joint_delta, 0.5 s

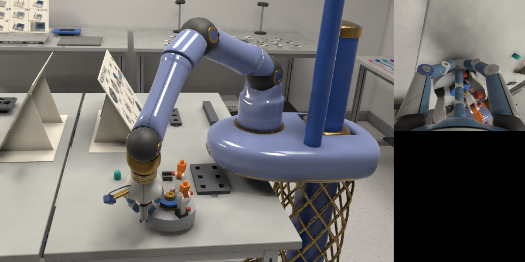R joints -37 59 19 75 -32 71 159, 435 323 883, -2 -40 -92, -4 -92 40, 20, tips 0 -18 147, 16 9 147, -15 8 147. Torso joints 590. Base. Camera 470 1318 1526, -15 -91 -39, -99 14 4

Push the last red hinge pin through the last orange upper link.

R508475519497498534496521t500493500i505503500m488519502 B500500500
